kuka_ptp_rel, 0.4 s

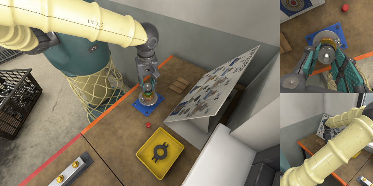R joints 131 21 53 117 -61 -59 -68, 600 22 141, 0 1 -100, -60 -80 -1, 36. Torso joints 611. Base. Camera 874 -261 588, -47 40 -79, 71 70 -7

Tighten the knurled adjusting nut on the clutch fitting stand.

PTP_REL {A1 0.30, A2 -0.16, A3 -0.37, A4 0.00, A5 0.56, A6 0.44, A7 2.36}
GRIP(26.7)
